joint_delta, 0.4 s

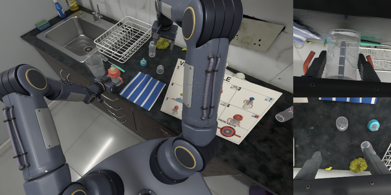R joints -15 34 -33 75 -9 60 36, 568 -347 228, 16 -14 -98, 71 71 2, 79. L joints -10 67 -5 92 -56 -42 11, 603 -65 50, 54 -76 -37, 82 58 0, 56. Torso joints 577. Base. Head -23 59. Camera 37 -27 715, 47 -20 -86, -39 -92 0

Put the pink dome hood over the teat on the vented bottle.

R689408569540520450113500 L500500500500500500500490 B500500500 E501500
